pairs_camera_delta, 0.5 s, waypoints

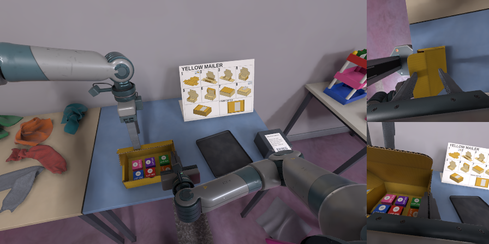R -39 136 732, -20 -37 91, 98 -15 15, 2. L -169 57 638, 3 80 60, -23 -58 78, 70. Base. Camera 1513, 0 -69 -73

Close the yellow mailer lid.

R: position x=-1 y=-1 z=+0 rotation rx=-0.2 ry=-0.2 rz=+0.0 grip=-2 | L: position x=+1 y=+54 z=+32 rotation rx=+0.7 ry=+0.1 rz=-0.3 grip=-1 | base forward=+0 left=+0 turn_left=+0.0
